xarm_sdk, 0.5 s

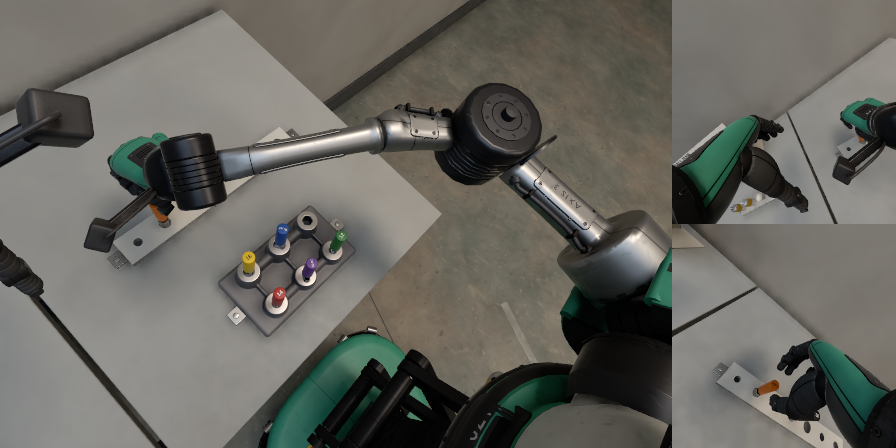R 634 56 117, 2 0 -100, 100 3 2, 37, tips 15 21 125, 24 73 125, 7 73 125, -10 40 66, -21 39 59. L 587 201 316, 0 0 -100, -100 0 0, 96, tips 15 12 123, 21 -106 124, 4 -106 125, -13 -107 122, -28 -104 102. Camera 344 137 664, 12 -41 -90, -73 -65 20
right.set_servo_cartesian([633.8, 56.0, 117.2, 178.9, 0.1, 91.9])
right.set_gripper_position(332)
right.move_thumb(14.8, 20.6, 124.7)
right.move_index(24.0, 72.8, 125.4)
right.move_middle(6.6, 73.4, 124.8)
right.move_ring(-9.8, 39.7, 65.6)
right.move_little(-21.4, 39.1, 59.2)
left.set_servo_cartesian([586.6, 201.1, 315.9, 180.0, 0.0, -90.0])
left.set_gripper_position(850)
left.move_thumb(15.0, 12.0, 123.1)
left.move_index(21.1, -105.7, 124.2)
left.move_middle(4.0, -106.2, 125.3)
left.move_ring(-12.6, -106.9, 121.5)
left.move_little(-28.1, -104.4, 102.2)

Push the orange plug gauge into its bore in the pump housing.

right.set_servo_cartesian([633.2, 56.2, 90.9, 179.0, 0.1, 91.9])
right.set_gripper_position(289)
right.move_thumb(15.4, 22.7, 124.3)
right.move_index(23.2, 69.9, 125.4)
right.move_middle(6.6, 71.4, 124.8)
right.move_ring(-9.8, 40.7, 65.6)
right.move_little(-20.7, 39.2, 58.8)
left.set_servo_cartesian([586.6, 201.0, 315.9, 180.0, 0.0, -90.0])
